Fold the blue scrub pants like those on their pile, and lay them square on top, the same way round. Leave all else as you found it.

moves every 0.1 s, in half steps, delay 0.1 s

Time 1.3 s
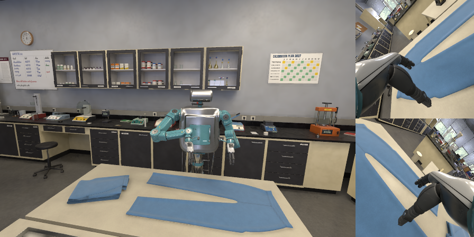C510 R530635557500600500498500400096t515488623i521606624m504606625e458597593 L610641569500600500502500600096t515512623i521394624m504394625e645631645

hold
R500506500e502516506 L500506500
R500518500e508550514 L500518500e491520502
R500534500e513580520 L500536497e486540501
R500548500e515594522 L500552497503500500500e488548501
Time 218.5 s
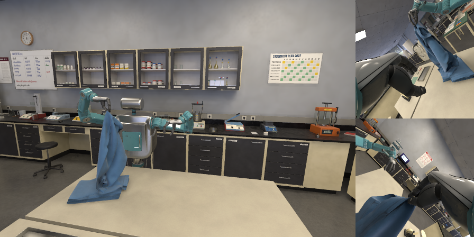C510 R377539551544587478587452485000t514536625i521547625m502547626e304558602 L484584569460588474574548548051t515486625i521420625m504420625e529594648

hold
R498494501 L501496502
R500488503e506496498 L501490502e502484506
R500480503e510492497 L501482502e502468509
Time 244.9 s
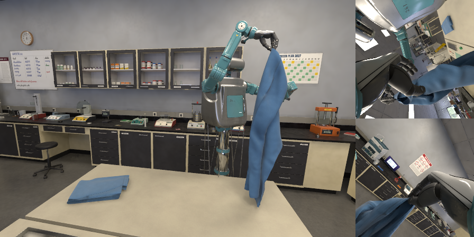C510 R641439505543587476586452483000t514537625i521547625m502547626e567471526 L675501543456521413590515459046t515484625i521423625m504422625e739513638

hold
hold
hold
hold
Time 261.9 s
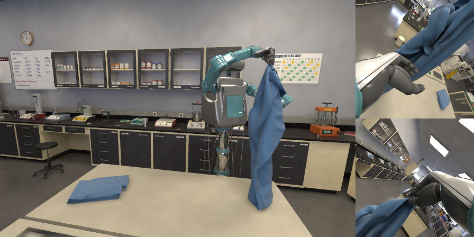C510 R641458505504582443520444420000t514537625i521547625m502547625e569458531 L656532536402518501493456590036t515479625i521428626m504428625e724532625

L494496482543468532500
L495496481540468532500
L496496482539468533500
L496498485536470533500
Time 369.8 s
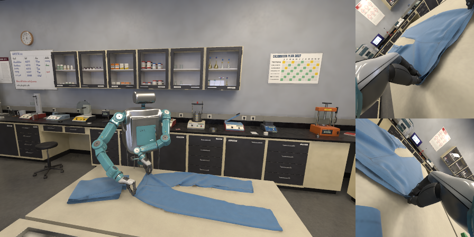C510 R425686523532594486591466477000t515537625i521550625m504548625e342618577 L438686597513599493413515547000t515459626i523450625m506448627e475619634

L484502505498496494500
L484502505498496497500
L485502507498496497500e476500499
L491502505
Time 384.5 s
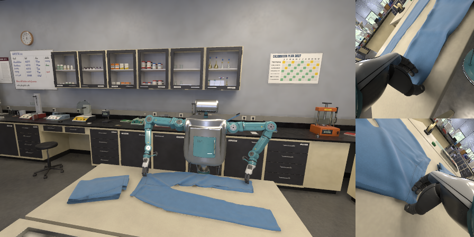C510 R434688597501600505483505402043t515517624i521575625m504575625e436577656 L654688574503600503556496583039t515481624i521427625m504427625e701576600

hold
Li500498501
Rt500505500i500496500m500496500 L501508502504500499500t500495501i500503501m500504501
R501508502504500499500i500495500 Lt500495500i500504500
Rt500505500m500495500 L501508502505500496500i500505500
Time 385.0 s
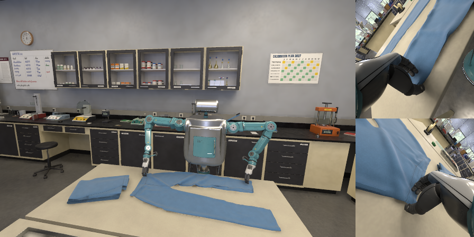C510 R434688597501600505483505402040t515519624i521574625m504574625e436577656 L653688574503600504556495583035t515479624i521428625m504428625e701576600

R501508502506500498500t500504500i500495500m500496500 L501508502t500495500i500505500m500505500
R501508502506500498500t500504500i500496500m500496500 L501508502506500498500m500505500
R501510502507500499500t500504500i500496500m500496500 L501508502508500497500t500496500i500504500m500505500
R500508500t500505500i500496500m500496500 L500508500t500496500i500504500m500505500
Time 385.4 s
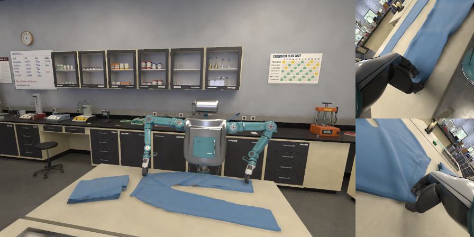C510 R434688596501600507483508402030t515524624i521568625m504568625e435577654 L653688573504600506556493583024t515473625i521434625m504435625e701576599

R500508500506500498500t500505500i500496500m500496500 L500508500505500496500t500495500i500504500m500504500
R500510500506500498500t500505500m500496501 L500508500505500496500m500504501
R500510500t500505500i500497501m500496501 L500508497t500495500i500503501m500504501
R500508500506500501500t500505500i500497501m500496501 L500508497505500496500t499495500m500504501
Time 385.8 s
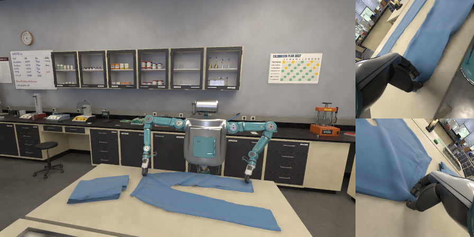C510 R434688595502600509483510402020t515529625i521564625m504563625e435576652 L652688572506600508556490583013t516469625i521440625m504441625e701577599

R499508498507500499500t500505500i500497501m500495500 L499508498505500496500t499495500i500502501m500504500
R499510498507500499500t500505500i500495500m500495500 L500508500505498496500t499494499i500503500m500505500
R500510497507500499500t500506500i500495500m500494500 L499508498506498495500t500493499i500504500m500505500
R499510498507500499500t500506499i500496500m500495500 L499508498506500495500m500505500
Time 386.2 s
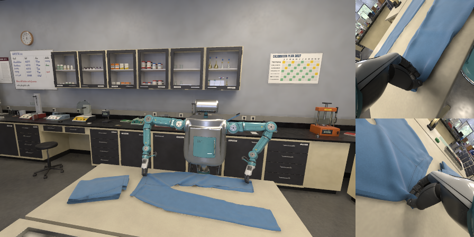C510 R434688594502599512483512402011t515533625i521558625m504558625e434576650 L652688572507599510555488583005t515465625i521444625m504445625e701577598

R500508500509500498500t500507499i500496500m500495500 L499508498506500498500t500494500i500502501m500505500
R500508500509500498500t500507499i500496500m500495500 L500508497506500498500t500499500i500503501m500505500
R500510497507500499500m500495500 L499508496506500495500t500498499i501503501m500501500
Rt500502499i500496500m500494500 Li501504500m500499500
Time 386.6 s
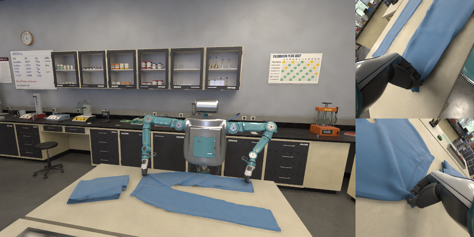C510 R433688593503598517483517403003t515535625i521553625m504552626e434575646 L651688571510599514555483582002t515467626i521450625m504450626e700577597

R500510500504500499500i500501500m500494500 L500508500t500492498i500501499m500501499
Rt501516495i500495498m500497498 Lt501481495i499505497m500504498
R501508504t503528491i499489495m501495496 Lt503471490i498511495m500508497
Rt504535485i498484492m501493494 Lt504465485i498516492m501510495
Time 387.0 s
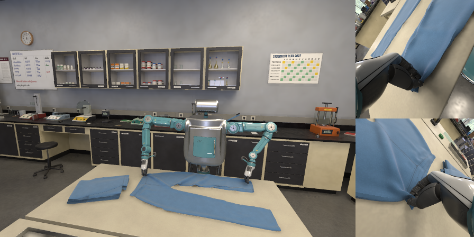C510 R433688593503598519483519403000t515535625i521552625m504549625e434575645 L651688571510598515555482582001t515466625i520450625m504450625e700578597

Ri498483492 Lm501510495
Li500517491
Ri495485493
R501508502m501491495
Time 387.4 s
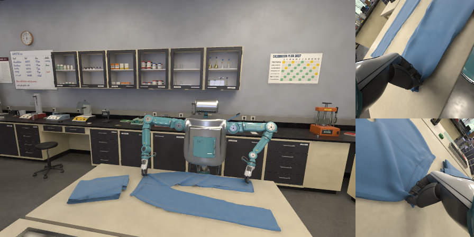C510 R434688593503598519483519403000t515537625i522551625m504550625e434575645 L651688571511598515555482582000t515465625i520451625m505450625e700578597

Ri497484492 L502508499
hold
hold
hold
R497502500498500501500 L502500496
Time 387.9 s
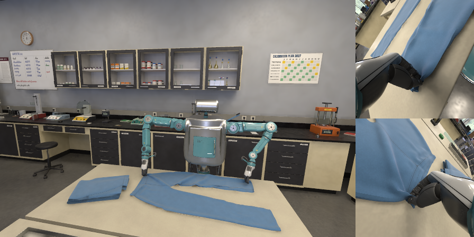C510 R434688593503598519483519403000t514537625i519551625m503550625e434575645 L651688571510598515555482582000t515465625i520451625m505450625e700578597

R498498497 L502494493498500501500
R498492494497500500500 L501488489497500502500
R498486494496500501500 L500480487497500502500
R498480491 L502474486497500502500
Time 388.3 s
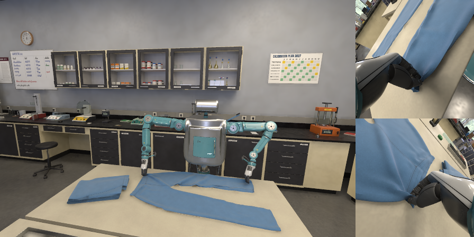C510 R433687592503599517483517403000t514538625i519552625m503550625e434574645 L651686569510599514555483582000t515464625i520450625m505450625e700576597

R499478488496500501500 L500472484497500502500
R499478488 L502470480497500502500
R497474487496500501500 L503466478496500501500
R498470484496500501500 L503460475
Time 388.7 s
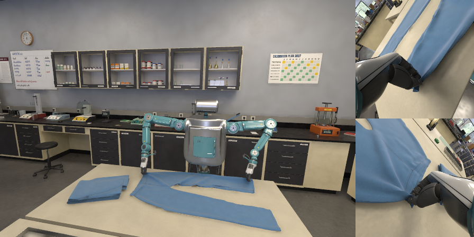C510 R433682589502599514483514403000t514538625i519552625m503550625e434571646 L652680565508599512555486582000t515464625i520450625m505450625e700571598

R496468482496500501500 L503456472498500501500
R496468482 L505456468497500502500
R498468481497500500500 L504456463
R498468478496500501500 L505456461
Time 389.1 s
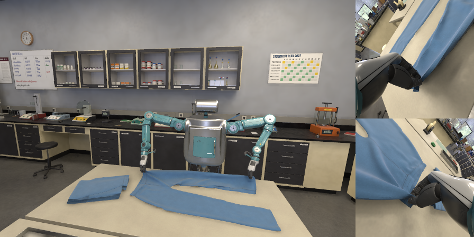C510 R432675586502599512483512402000t514538625i519552625m503550625e435567646 L652671559507599509555488583000t515464625i520450625m505450625e698563598

R495470478496500501500 L505458461498500501500
R495474478496500501500 L501462459497498502500
R496476475494500499500 L498466456495496504500
R496480472494500499500 L497470454495492504500
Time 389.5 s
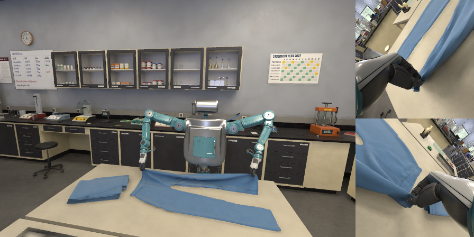C510 R432669581501600508483508402000t514538625i519552625m503550625e436562644 L653662551506600508555490583000t515464625i520450625m505450625e695554595

R495482471496500501500 L497472451494490502500
R494482469 L499474450494490502500
R494482467496500501500 L499476447496490501500
R494486467496500501500 L498478448497490502500
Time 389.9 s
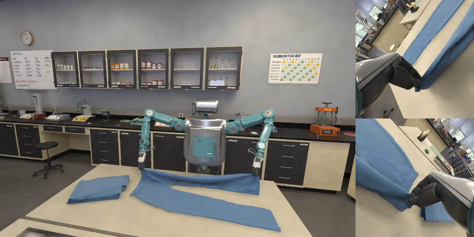C510 R431665574501600505483505402000t514538625i519552625m503550625e436560640 L652656539503600505548494587000t515463625i520450625m505450625e692550591

R495488468496500501500 L495480448495490504500
R494488469496500501500 L498482448494492502500
R495490468 L499484450496492501500
R494492469497500500500 L498486453497492502500
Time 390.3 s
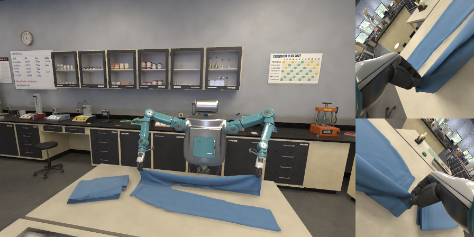C510 R430662567500600502483502402000t514538625i519552625m503550625e436559636 L651652528502600502543498590000t515463625i520450625m505450625e689549586

R493494472497500500500 L495490455497492502500
R496494475496500501500 L497492461496494501500
R497496477 L500492467496496501500
R497498487 L500494480
